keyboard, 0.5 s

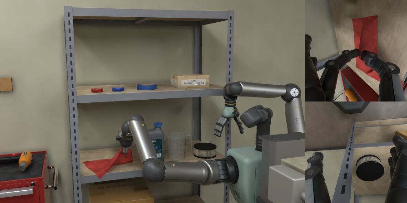R 419 434 1685, 0 100 0, -96 0 -27, 126, tips 0 -75 145, 23 74 147, 0 74 147, -23 74 147. L -165 508 1677, -20 63 75, 7 77 -63, 0, tips 0 16 145, 23 -85 142, 0 1 145, -23 -86 141. Camera 623, 0 15 99, 100 1 0

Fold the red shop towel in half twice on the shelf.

L> a16 r8 w50 k5 e2 j2 thumb 0 -4 -3 index 0 4 2 middle 0 4 -5 ring 0 4 2
